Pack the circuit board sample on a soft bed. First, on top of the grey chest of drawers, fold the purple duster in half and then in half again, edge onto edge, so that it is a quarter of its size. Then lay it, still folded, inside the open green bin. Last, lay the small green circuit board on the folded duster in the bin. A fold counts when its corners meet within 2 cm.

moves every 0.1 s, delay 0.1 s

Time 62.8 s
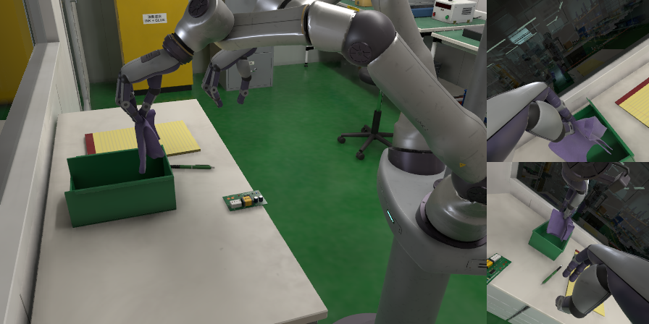C530 R491600500500600500403500474037t516525637i525579638m505579638r486579634 L445592460483598503595516526000t514456637i523442639m505442639r488447634

hold
hold
hold
hold
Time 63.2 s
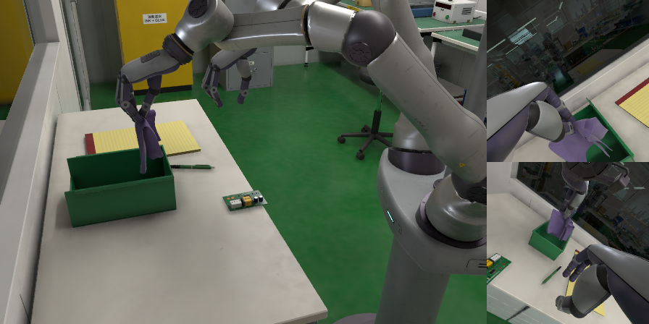C530 R491600500500600500403500474037t516525637i525579638m505579638r486579634 L444593460483598503595516526000t514456637i523442639m506442639r488447634

hold
hold
hold
hold
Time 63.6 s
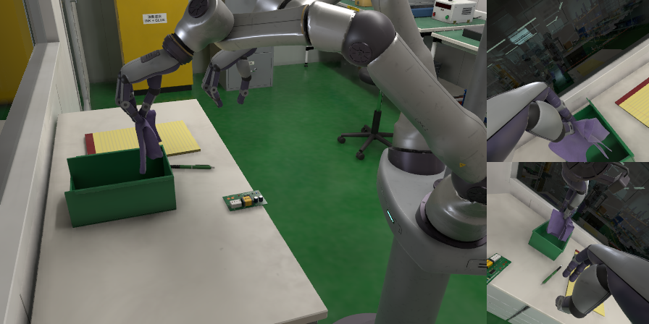C530 R491600500500600500403500474037t516525637i525579638m505579638r486579634 L445593460483598503595516526000t514456637i523442639m505442639r488447634

hold
hold
hold
hold
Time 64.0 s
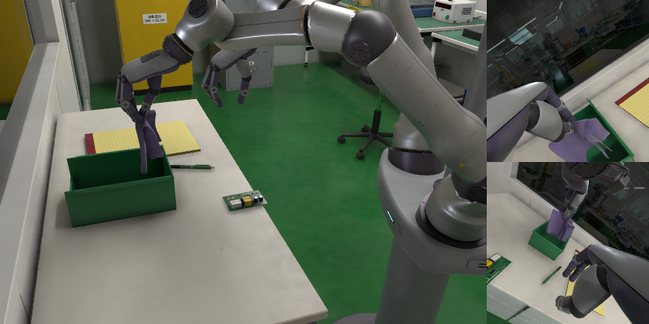C530 R491600500500600500403500474037t516525637i525579638m506579638r486579634 L445593460483598503595516526000t514456637i523442639m505442639r488447634

hold
hold
hold
hold
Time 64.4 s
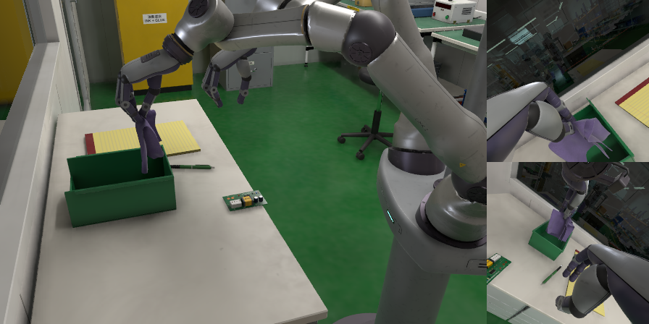C530 R491600500500600500403500474037t516525637i525579638m506579638r486579634 L445593460483598503595516526000t514456637i523442639m505442639r488447634

hold
L497508498496499499500
L494517497492499498500
L493525497494499498500
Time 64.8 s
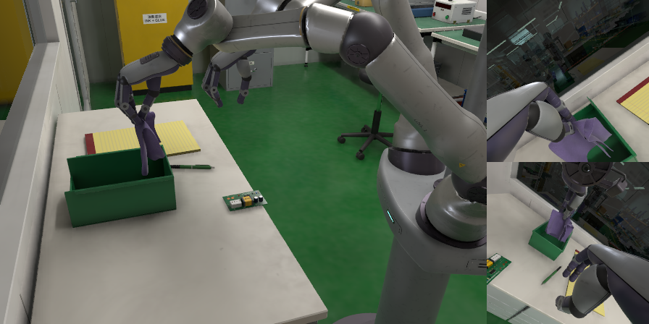C530 R491600501500600500403500474037t516525637i525579638m506579638r486579634 L443596459484599497595516526000t514456637i523442639m505442639r488447634

L494528496
L494531497
L494530498
L491528496
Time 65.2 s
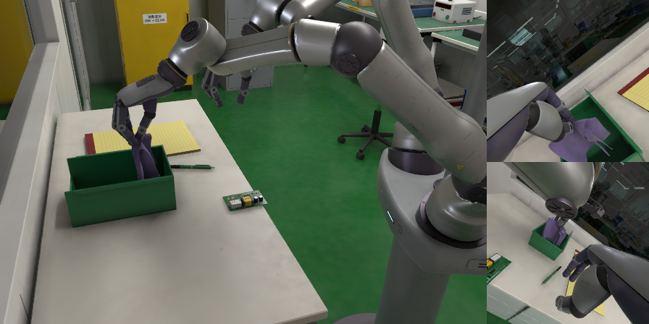C530 R491600501500600500403500474037t516525637i525579638m506579638r486579634 L441609458485599496595516526000t514456637i523442639m505442639r488447634

L486525495
L480522493
L476519492499500501500
L476518492498500504500
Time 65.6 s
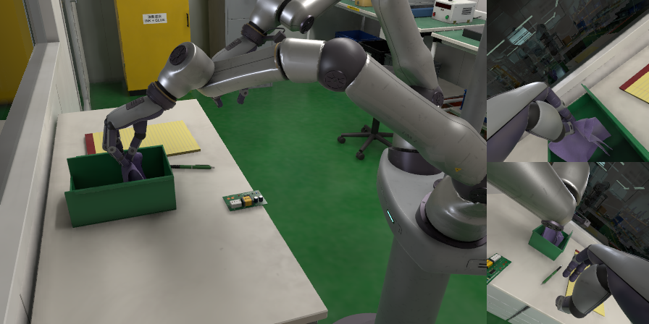C530 R491600501500600500403500474037t516525637i525579638m506579638r486579634 L434618456485599495595516526000t514456637i523442639m505442639r488447634

L478519493498500507500
L480520494498500508500
L480523494498500508500
L482525495498500507500
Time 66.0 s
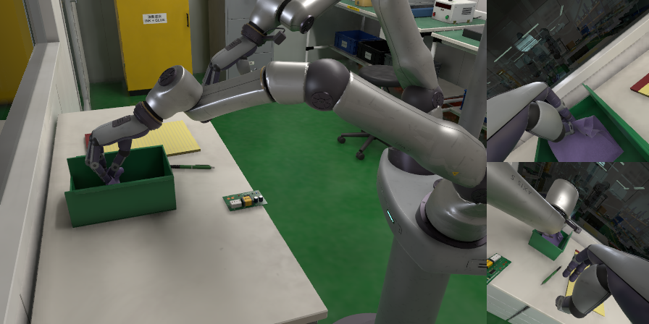C530 R491600501500600500403500474037t516525637i525579638m505579638r486579634 L423627452475596492593526525000t514456637i523442639m505442639r488447634

L485524496498500507500
L488520497498500506500
L491515497499500504500
L495509498
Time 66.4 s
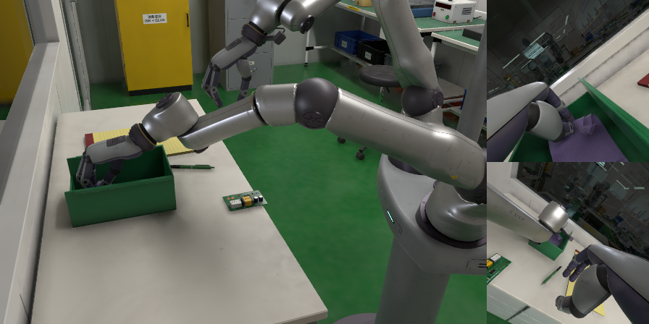C530 R491600501500600500403500474037t516525637i525579638m505579638r486579634 L418635451468594490591534524000t514456637i523442639m505442639r488447634

hold
L500500500500500501500
hold
L500500500
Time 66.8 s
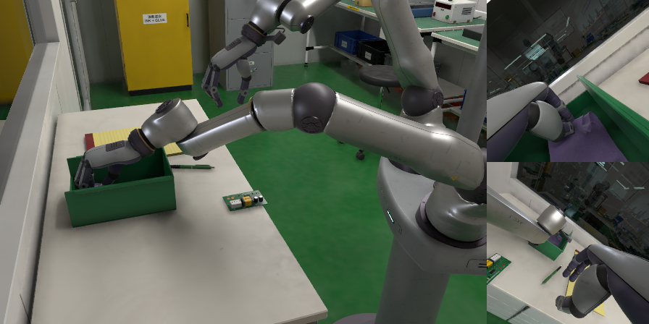C530 R491600500500600500403500474037t516525637i525579638m506579638r486579634 L417637450467594489590535524000t514456637i523442639m506442639r488447634

Lt508459478
Lt506469485i498519491m500509494r500497500
Lt503489495i500504497m500500497r499492500
Lt502505499i501494499m500494499r499490500
Lt502507500i501493499m500494499r499492499
